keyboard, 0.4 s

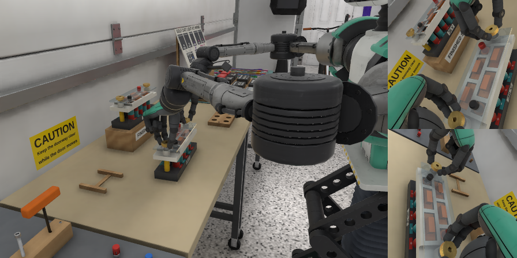R -25 335 894, -2 100 -2, -73 -3 -68, 18, tips 15 30 124, 23 62 125, 6 62 125, -10 40 59, -21 40 53. L -73 335 715, -2 100 1, 57 2 -82, 19, tips 16 -31 124, 23 -65 125, 6 -64 124, -10 -40 58, -21 -39 53. Base. Camera 1298, 0 38 92, 100 0 0

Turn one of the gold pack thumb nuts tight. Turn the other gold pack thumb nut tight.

R> d1 s1 e38 x15 ring -1 2 -3 little 0 1 -2 L> a1 e37 x15 ring 0 -2 0 little 0 -1 -1
